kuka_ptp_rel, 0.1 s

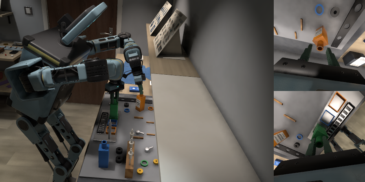R joints 134 5 -109 107 -76 69 131, 375 38 148, 1 0 -100, -56 -83 0, 23. L joints 128 44 -106 114 80 -77 83, 511 202 162, 29 5 -96, -19 98 -1, 48. Torso joints 427. Base. Camera 692 -1065 831, -15 87 -47, 97 21 8

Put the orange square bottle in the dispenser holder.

R: GRIP(0.5)
L: PTP_REL {A1 -0.80, A2 -0.10, A3 -0.28, A4 -0.13, A5 -0.88, A6 0.51, A7 0.25}
